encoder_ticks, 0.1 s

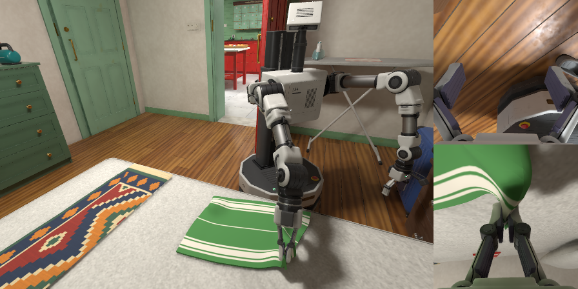R joints 108 21 51 -26 -29 -140, 767 -526 569, 41 -27 -87, 66 75 8, 4. L joints 107 0 90 0 -17 0, 563 248 407, 0 0 -100, 0 -100 0, 96. Torso joints 325. Camera 1101 -828 1122, -85 29 -45, 33 94 -3
3273,2292,2629,1754,1723,460,4,3265,2048,3069,2044,1855,2052,96,325

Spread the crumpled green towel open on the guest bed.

3248,2280,2620,1797,1766,384,0,3265,2048,3069,2044,1855,2052,96,325
